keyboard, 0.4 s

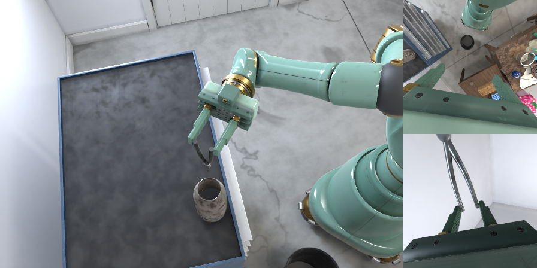R -29 623 293, -46 -13 -88, 89 1 -46, 42. L 407 597 153, 0 100 0, 83 0 -55, 110. Camera 1946, -5 89 45, 100 6 0

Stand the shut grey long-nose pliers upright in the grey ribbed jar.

R> d2 f3 s15 x10
